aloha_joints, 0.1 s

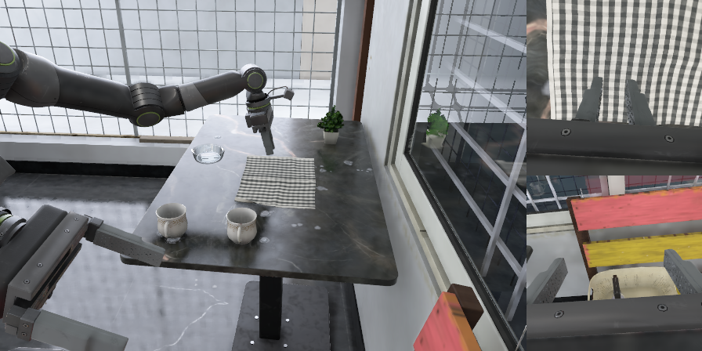R joints 30 29 140 17 -99 26, 547 -270 990, 93 0 -38, 0 -100 0, 110. L joints 46 46 49 41 -90 -21, 642 557 775, 24 -1 -97, -6 -100 0, 26. Torso joints 567. Camera 689 -575 1288, -5 88 -47, 100 6 1
[0.796, 0.803, 0.854, 0.708, -1.569, -0.358, 0.23, 0.522, 0.503, 2.438, 0.292, -1.725, 0.447, 1.00, 0.567]

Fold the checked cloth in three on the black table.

[0.763, 0.873, 0.803, 0.762, -1.549, -0.419, 0.23, 0.522, 0.502, 2.438, 0.291, -1.725, 0.447, 1.00, 0.567]
